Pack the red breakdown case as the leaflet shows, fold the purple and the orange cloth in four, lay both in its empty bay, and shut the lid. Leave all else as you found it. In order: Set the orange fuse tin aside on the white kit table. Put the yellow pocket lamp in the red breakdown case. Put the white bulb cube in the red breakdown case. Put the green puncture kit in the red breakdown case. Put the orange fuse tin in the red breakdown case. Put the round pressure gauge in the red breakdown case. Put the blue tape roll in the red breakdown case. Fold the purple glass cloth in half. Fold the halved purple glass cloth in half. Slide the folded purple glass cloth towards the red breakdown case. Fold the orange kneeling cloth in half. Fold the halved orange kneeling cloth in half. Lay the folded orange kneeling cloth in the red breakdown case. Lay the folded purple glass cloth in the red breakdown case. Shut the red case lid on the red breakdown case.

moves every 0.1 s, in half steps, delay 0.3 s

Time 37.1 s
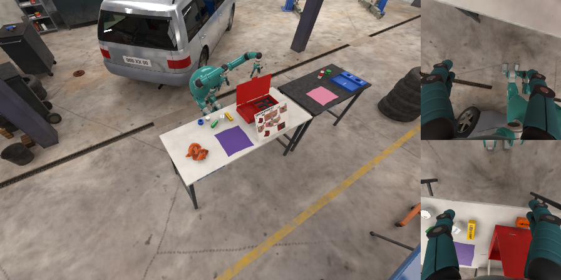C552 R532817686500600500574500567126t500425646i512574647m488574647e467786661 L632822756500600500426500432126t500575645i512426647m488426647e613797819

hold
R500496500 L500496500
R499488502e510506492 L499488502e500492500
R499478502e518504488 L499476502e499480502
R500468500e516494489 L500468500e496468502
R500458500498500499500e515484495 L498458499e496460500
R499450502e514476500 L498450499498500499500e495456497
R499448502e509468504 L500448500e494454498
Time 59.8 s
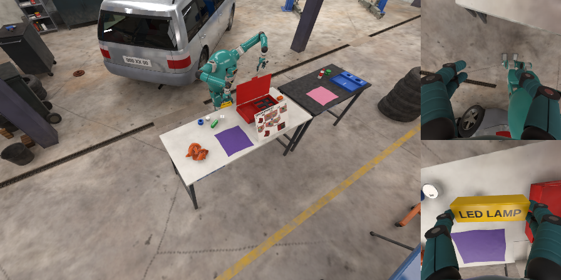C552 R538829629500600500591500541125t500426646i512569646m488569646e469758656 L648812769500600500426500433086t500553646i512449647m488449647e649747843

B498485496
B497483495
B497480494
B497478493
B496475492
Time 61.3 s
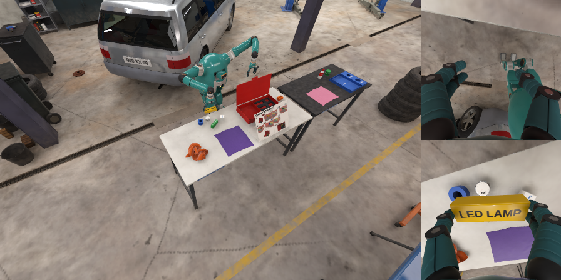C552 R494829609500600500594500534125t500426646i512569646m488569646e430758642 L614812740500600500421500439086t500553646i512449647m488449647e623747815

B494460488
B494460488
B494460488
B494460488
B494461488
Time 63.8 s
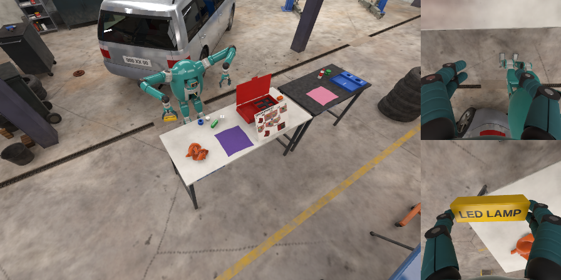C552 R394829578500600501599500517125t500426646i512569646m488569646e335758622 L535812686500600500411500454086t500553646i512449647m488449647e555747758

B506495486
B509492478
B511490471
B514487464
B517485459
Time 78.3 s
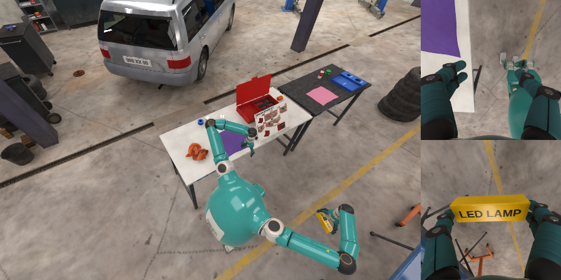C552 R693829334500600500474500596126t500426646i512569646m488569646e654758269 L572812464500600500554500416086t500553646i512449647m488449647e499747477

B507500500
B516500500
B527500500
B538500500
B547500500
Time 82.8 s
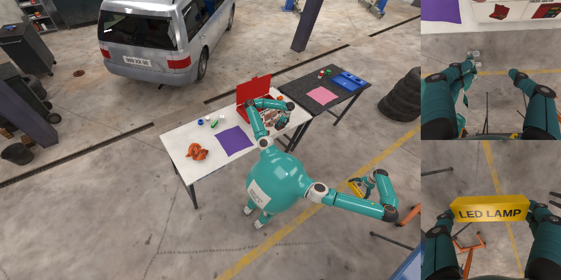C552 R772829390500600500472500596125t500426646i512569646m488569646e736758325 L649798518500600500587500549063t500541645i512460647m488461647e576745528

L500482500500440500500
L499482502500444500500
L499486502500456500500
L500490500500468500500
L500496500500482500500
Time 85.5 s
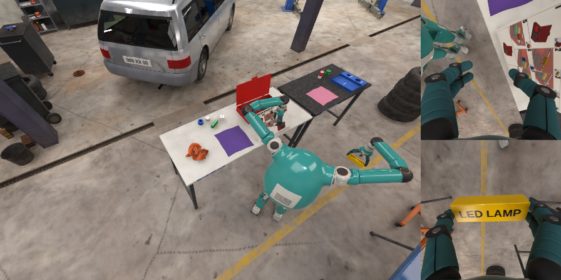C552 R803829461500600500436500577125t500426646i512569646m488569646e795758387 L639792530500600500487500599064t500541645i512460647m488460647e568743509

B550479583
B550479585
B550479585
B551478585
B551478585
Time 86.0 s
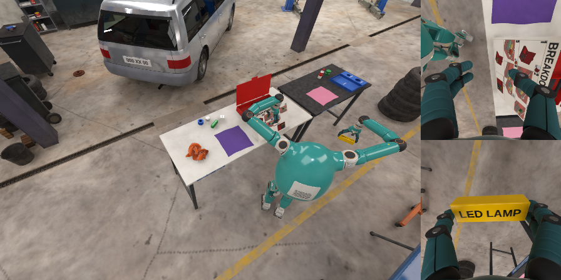C552 R806829518500600500416500555125t500426646i512569646m488569646e821758446 L629792535500600500458500591064t500541645i512460647m488460647e567743494

B551478586
B551478585
B550479582
B549480581
B546480579
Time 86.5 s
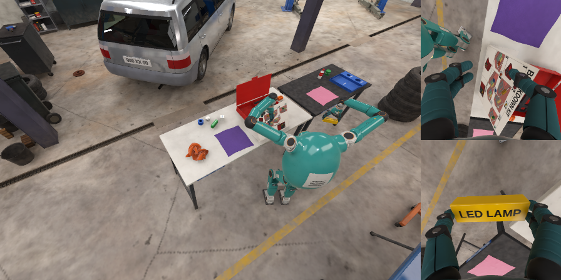C552 R790829577500600500403500525125t500426646i512569646m488569646e827758513 L617792537500600500431500573064t500541645i512460647m488460647e571743479

B545480576
B543481573
B541482570
B539483566
B537484561
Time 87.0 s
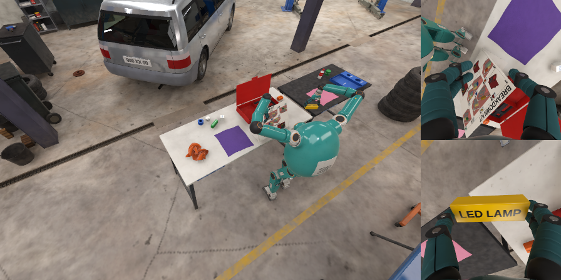C552 R759829626500600499400500495125t500426646i512569646m488569646e813758576 L606792535500600500413500549064t500541645i512460647m488460647e579743466

B534485557
B530486552
B527487547
B525488542
B521489537
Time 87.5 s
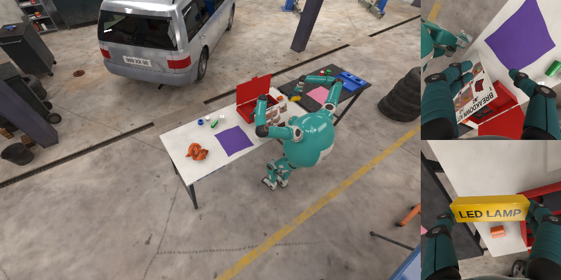C552 R724829657500600499404500471125t500426646i512569646m488569646e789758621 L597792532500600500404500526064t500541645i512460647m488460647e588743458

B518491531
B514493524
B511495518
B507497513
Ri500487503m500484504 B504498507
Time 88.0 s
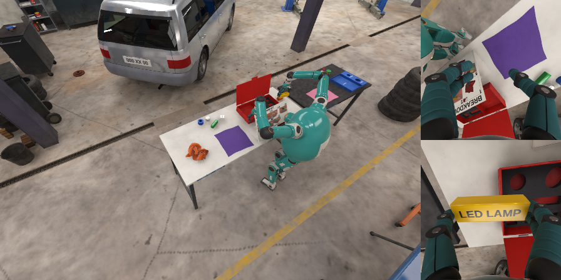C552 R699829671500600500410500457125t500426646i512569646m488569646e768758646 L592792528500600500401500511064t500541645i512460647m488460647e595743454

hold
hold
hold
hold
hold
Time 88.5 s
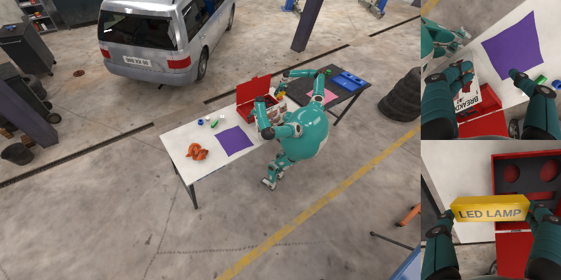C552 R692829674500600500412500453125t500426646i512569646m488569646e762758652 L591792527500600500400500507064t500541645i512460647m488460647e597743454

R477506502503500502500
R451514502507500504500
R425522502510498507500
R407528504512498510500
R399532506514498511500
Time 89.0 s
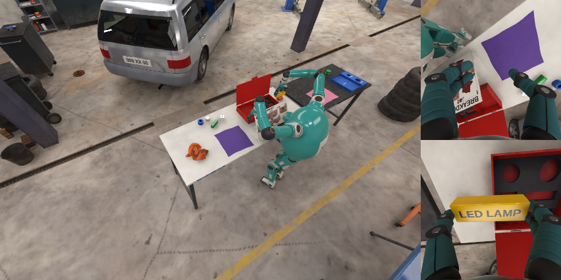C552 R690830674499600501412500453126t500426646i512569646m488568647e761759652 L591792527500600500400500507064t500541645i512460647m488460647e597743454

R397532505516500513500
R397530505516500513500e419514507
R398530503516498513500
R407534504515498510500
R424538503513498509500
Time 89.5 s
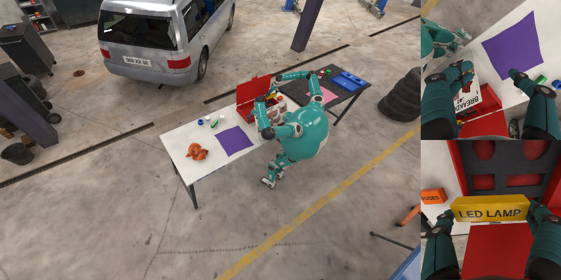C552 R665838675491599512412498452126t500426646i512569646m488568647e743763656 L591792527500600500400500507064t500541645i512460647m488460647e597743454

R450542503
R477546502502500504500
R494544501
R500538500
R500522500
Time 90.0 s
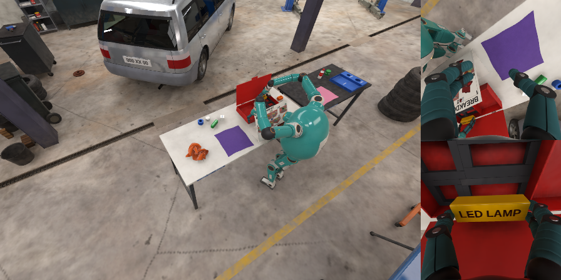C552 R643848676483596522413496450126t500426646i512569646m488568647e725769656 L591792527500600500400500507064t500541645i512460647m488460647e597743454

R500510500
hold
hold
R493502496503500499500
R488504492
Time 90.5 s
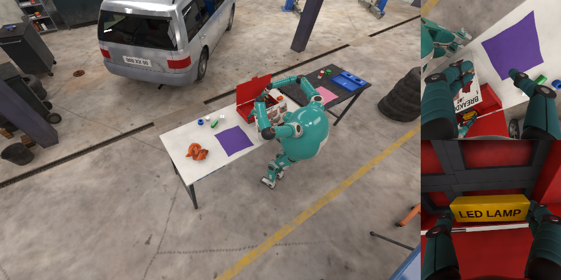C552 R642856676482596522413495451126t500426646i512569646m488568647e723774656 L591792527500600500400500507064t500541645i512460647m488460647e597743454

R485504493503500499500e481496497
R487504494
R492510495
R499514497
R508512498
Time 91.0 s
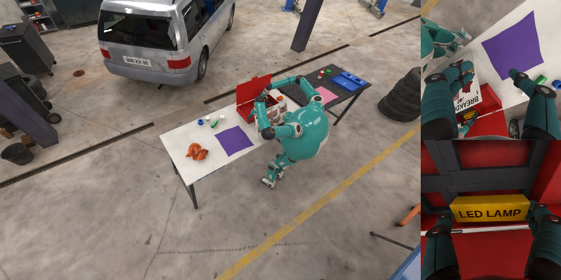C552 R640857675482596524413496450126t500426646i512569646m488568647e721774656 L591792527500600500400500507064t500541645i512460647m488460647e597743454

R514504497
R511502498498502499500
R504504500498502496500
R500510504492500490500
R496514507486500484500
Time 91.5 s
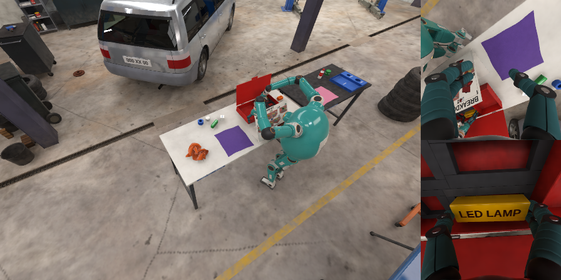C552 R641859674482595524413496451126t500426646i512569646m488569647e720775656 L591792527500600500400500507064t500541645i512460647m488460647e597743454

R493514507485500486500
R492512505489498488500
R496506502
R498502499498500499500
hold
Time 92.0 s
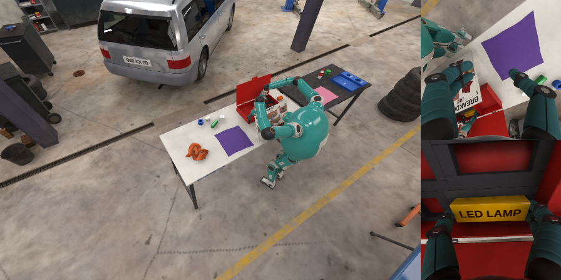C552 R640862675491598516412500452126t500426646i512569646m488569647e715778655 L591792527500600500400500507064t500541645i512460647m488460647e597743454

hold
Rt500513504i500490503m500488503
Rt500504502i500497501m500496501
Rt500499500i500501500m500501500
Rt500498499i500502500m500502500
Rt500498499i500504500m500504500
Rt500498499
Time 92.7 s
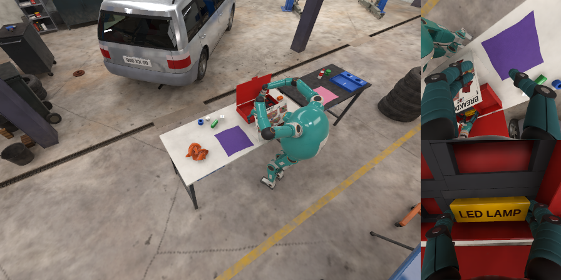C552 R640863675494599514413501451126t500425645i512569646m488569647e713779654 L591792527500600500400500507064t500541645i512460647m488460647e597743454

Ri500503500m500503500
Rt500501501i500502500m500502500
hold
Ri500502500
R498496499t500501500i500502499m500502499
R498478499
R498454499i500503499
R498438496498494499500i500503499
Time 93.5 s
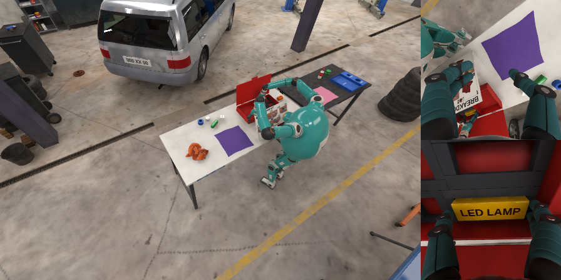C552 R640863675494599514413501451126t500424645i512574647m488574647e713779654 L591792527500600500400500507064t500541645i512460647m488460647e597743454

R498440489498486499500e506464499
R497456479497468498500i500501499
R493472470495452497500i500499500m500499500
R493482467493444496500
R492482464494442494500
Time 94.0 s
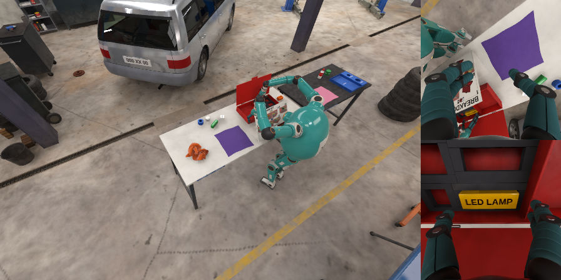C552 R639851674493599513415501447126t500424645i512576646m488575646e714773654 L591792527500600500400500507064t500541645i512460647m488460647e597743454

R492484464494444494500
R491484463496444495500m500501500e489492495
R492484464497442493500e487490494
R492482464497442493500e484492495
R492486461497444493500e483496494
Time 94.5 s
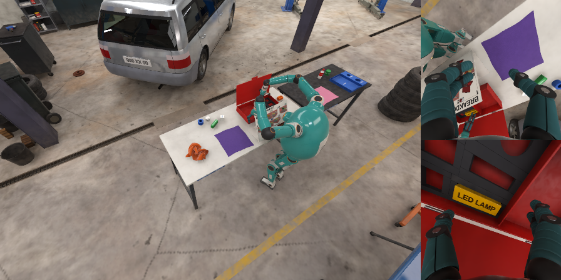C552 R638845665493600505451501413126t500424645i512576646m488574646e715771654 L591792527500600500400500507064t500541645i512460647m488460647e597743454

R492484464498446492500e481494492
R492484471499456494500
R494492480500468496500
R497494491499484497500
R499498497
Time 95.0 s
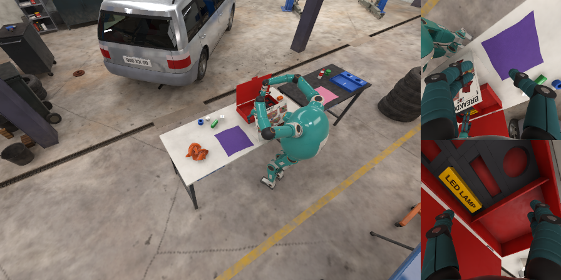C552 R636840655498600500502500400126t500424645i512576646m488575646e711769652 L591792527500600500400500507064t500541645i512460647m488460647e597743453

R500502500500500500500
hold
R500500500
B500502499
B501504499
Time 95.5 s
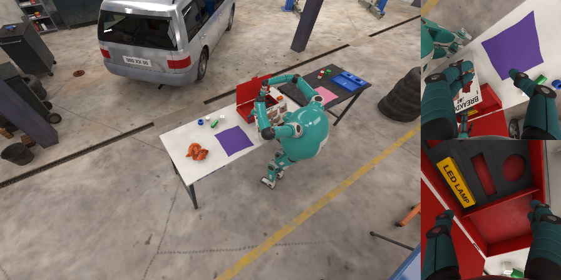C552 R635839652500600500517500401126t500424645i512576646m488575646e709769652 L591792527500600500400500507064t500541645i512460647m488460647e597743454

R500500500 B502507498
B503511497
B504514496
B504516495
B505519494
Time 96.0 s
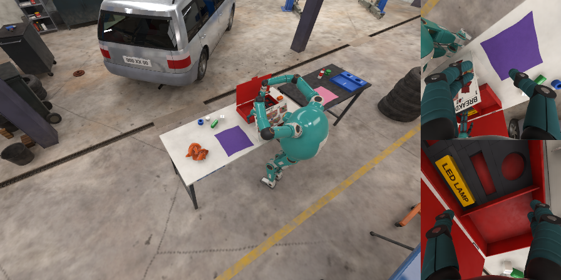C552 R634839651500600500517500401126t500424645i512576646m488575646e708769651 L590792526500600500400500508064t500541645i512460647m488460647e595743453

B506522493
B507525492
B507527492
B507529491
B508530491
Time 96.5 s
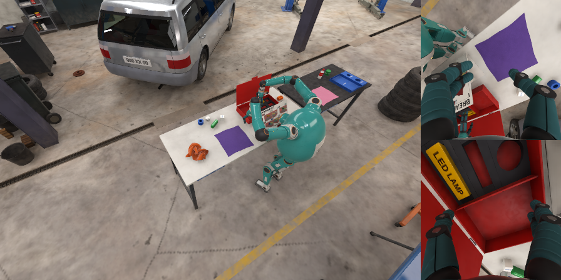C552 R628839647500600500514500401126t500424645i512576646m488575646e702769646 L580792524500600500400500510064t500541645i512460647m488460647e585743450

B509532490
B510535489
B510536489
B510537489
B510538489
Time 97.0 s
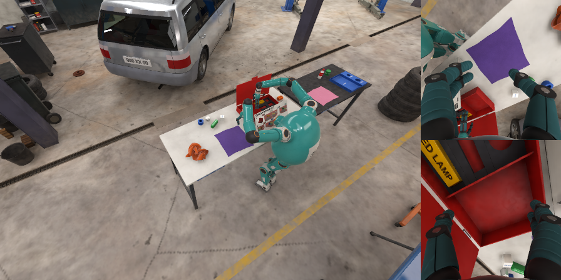C552 R617839641500600500511500401126t500424645i512576646m488575646e692769637 L566792519500600500401500513064t500541645i512460647m488460647e569743446

B510539488
B511539488
B511540488
B511540488
B511539487
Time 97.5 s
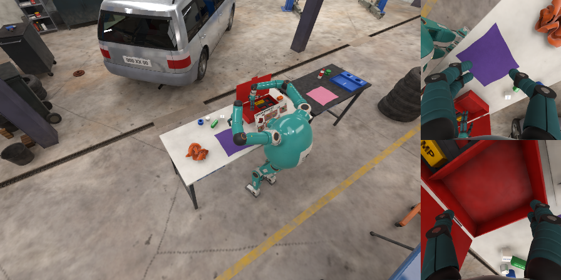C552 R604839634500600500507500400126t500424645i512576646m488575646e679769627 L547792515500600500402500518064t500541645i512460647m488460647e547743441

B511539488
B510538488
B510537489
B510536489
B509535489
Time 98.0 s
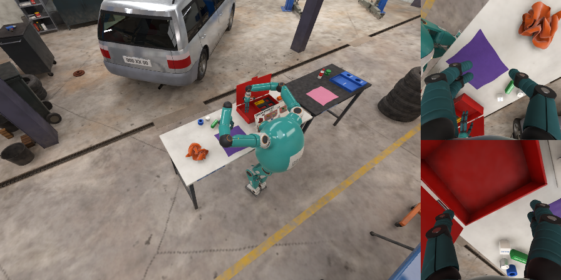C552 R589839628500600500502500400126t500424645i512576646m488575646e664769617 L527792511500600500402500522064t500541645i512460647m488460647e524743438

B509533490
B509531491
B508529491
B507527491
B506524493
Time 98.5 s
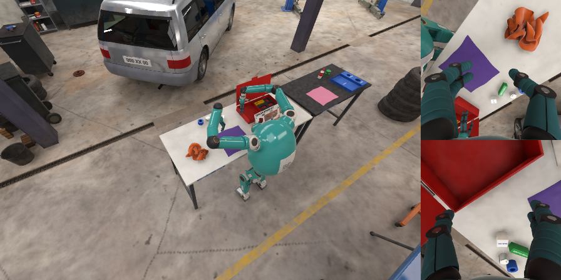C552 R576839622500600500498500400126t500424645i512576646m488575646e650769609 L509792508500600500403500526064t500541645i512460647m488460647e503743435

B506522494
B505520494
B504517494
B504514496
B503510497
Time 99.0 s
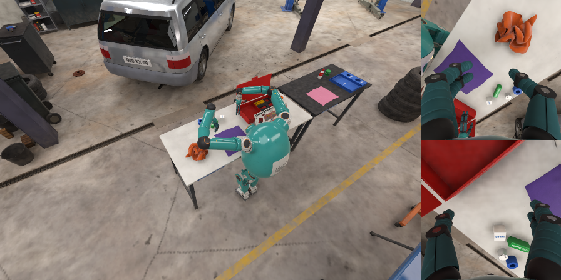C552 R567839619500600500495500400126t500424645i512576646m488575646e640769603 L497792507500600500404500529064t500541645i512460647m488460647e488743434

B502507498
B501505498
hold
hold
hold
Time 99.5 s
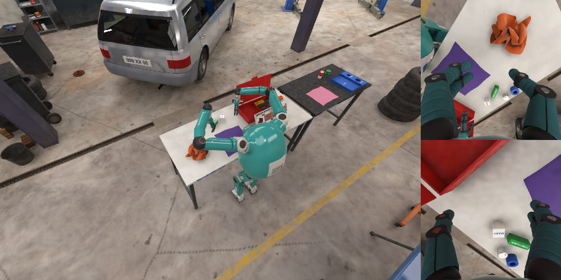C552 R563839617500600500494500400126t500424645i512576646m488575646e635769600 L491792506500600500405500530064t500541645i512460647m488460647e480743433

hold
hold
hold
R471498498506500499500t500506501i500495501m500495501
R439498494513500499500t500513501i500488501m500488501
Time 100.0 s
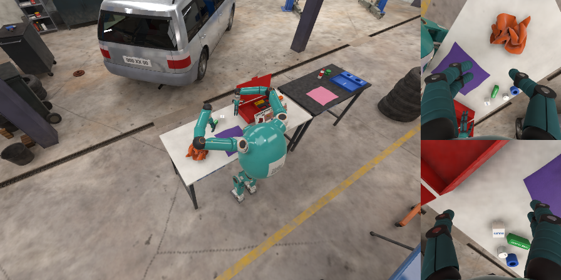C552 R563839617500600500494500400126t500424645i512576646m488575646e635769600 L491792506500600500405500530064t500541645i512460647m488460647e479743433

R408496491520500499500
R389494490524500499500t500510500i500488500m500489500
R381496489527500499500t500507499i500489499m500489499e381498452
R391500492527500499500t500506499i500489499m500489499
R426512493517498499500t500505500i500489500m500489500
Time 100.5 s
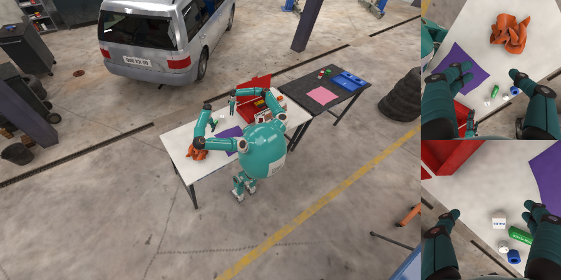C552 R548839616501599511494511401111t500436646i512564647m488564647e624769597 L491792506500600500405500530064t500541645i512460647m488460647e479743433

R469528497507498500500t500506500i500494500m500495500
R493524503t500507500i500495500m500495500
R499514502502500501500t500502500i500499500m500499500
Rt500501500i500494500m500494500
Ri500499500m500499500
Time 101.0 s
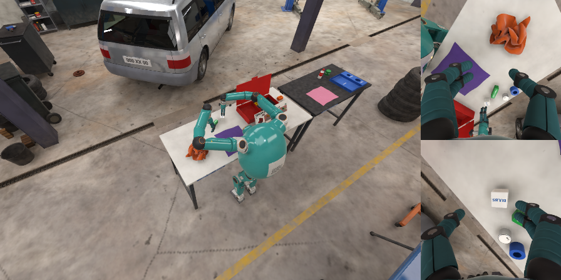C552 R529842614502597525495526403088t500445646i512550646m488551647e600772586 L491792506500600500405500530064t500541645i512460647m488460647e479743433

Rt500501500i500498500m500498500
Rt500509500i500495500m500495500
R500502500t500505500i500495500
R497520498500502500500t500505500i500495500m500495500
R495542497t500503500m500497500
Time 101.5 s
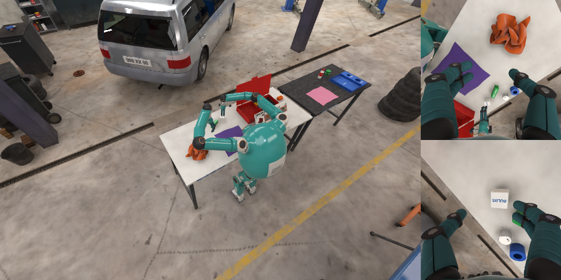C552 R528843614502597526494526404082t500447646i512547646m488547646e600773586 L491792506500600500405500530064t500541645i512460647m488460647e479743433

R494554498500502500500
R494556498t500503500
R497552498t500503500
R498548499t500502500i500498500m500498500
R500544500t500506500i500494500m500494500
